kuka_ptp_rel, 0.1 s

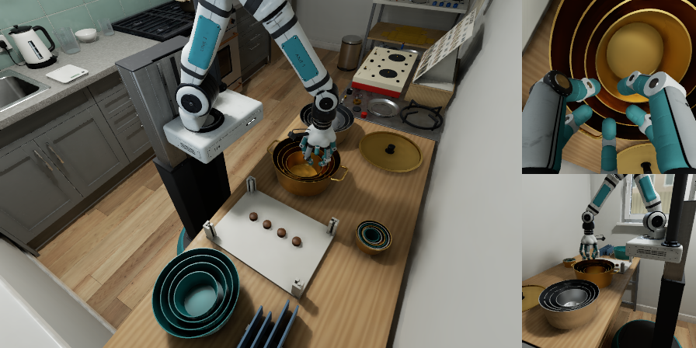R joints -27 17 127 0 35 -53, 424 190 156, 0 0 -100, 16 99 0, 42, tips 0 -29 146, 28 -9 146, 17 24 146, -17 24 146, -28 -9 146. Torso joints 763. Base. Camera 706 -472 835, -43 52 -74, 79 61 -3

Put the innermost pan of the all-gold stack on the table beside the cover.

PTP_REL {A1 -1.92, A2 -0.94, A3 1.73, A4 0.01, A5 -0.80, A6 1.91}
GRIP(42.9)
